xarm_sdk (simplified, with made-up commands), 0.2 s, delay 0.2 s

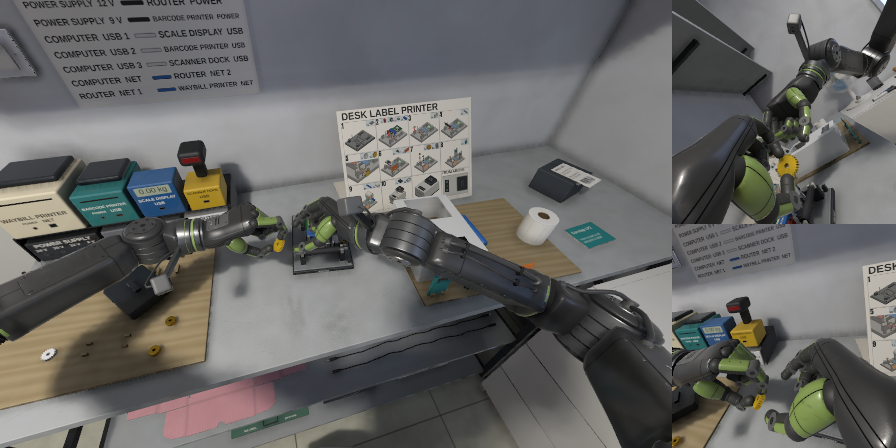R 475 74 1001, 0 78 -62, 98 13 16, 26, tips 15 18 124, 15 76 126, 6 44 74, -10 40 66, -21 40 59. L 474 112 977, 20 -71 -68, -19 65 -74, 12, tips 17 -28 107, 18 -65 108, 6 -45 63, -10 -43 56, -22 -42 51. Base. Head 0 44. Camera 106 1 1381, 72 0 -69, 0 -100 0
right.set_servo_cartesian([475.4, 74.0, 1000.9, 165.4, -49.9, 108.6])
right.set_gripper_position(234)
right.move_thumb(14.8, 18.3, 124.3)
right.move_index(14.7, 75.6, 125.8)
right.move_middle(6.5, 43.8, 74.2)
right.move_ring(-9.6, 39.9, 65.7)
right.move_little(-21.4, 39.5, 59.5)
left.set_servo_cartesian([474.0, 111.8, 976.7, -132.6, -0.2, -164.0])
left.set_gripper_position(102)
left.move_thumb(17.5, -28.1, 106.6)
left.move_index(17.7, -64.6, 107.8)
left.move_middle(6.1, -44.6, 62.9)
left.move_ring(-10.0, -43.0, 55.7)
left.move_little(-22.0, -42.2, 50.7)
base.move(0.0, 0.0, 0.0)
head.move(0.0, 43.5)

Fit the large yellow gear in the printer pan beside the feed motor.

right.set_servo_cartesian([475.1, 74.0, 1000.6, 165.4, -49.9, 108.6])
right.set_gripper_position(231)
right.move_thumb(14.5, 18.0, 124.3)
right.move_index(14.5, 75.7, 125.8)
right.move_middle(6.5, 44.0, 74.3)
right.move_ring(-9.6, 39.8, 65.6)
right.move_little(-21.0, 39.7, 59.6)
left.set_servo_cartesian([480.5, 101.1, 972.0, -129.9, 0.0, -165.0])
left.set_gripper_position(0)
left.move_thumb(18.0, -32.5, 104.5)
left.move_index(18.5, -60.2, 106.1)
left.move_middle(6.1, -44.6, 62.8)
left.move_ring(-10.2, -43.2, 55.6)
left.move_little(-21.3, -41.4, 51.4)
head.move(0.2, 43.5)
